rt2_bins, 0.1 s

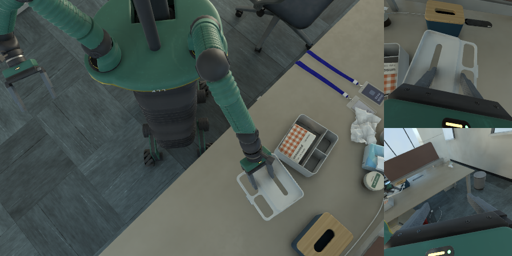R 238 -434 358, 81 30 -50, 30 -95 -9, 110. L 570 367 146, 51 25 -82, 46 -89 1, 69. Base. Camera 751 133 1432, -31 -2 -95, 9 99 -5

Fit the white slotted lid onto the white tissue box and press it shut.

0 128 128 128 128 128 128 0 122 139 128 128 128 153 118 128 128 128
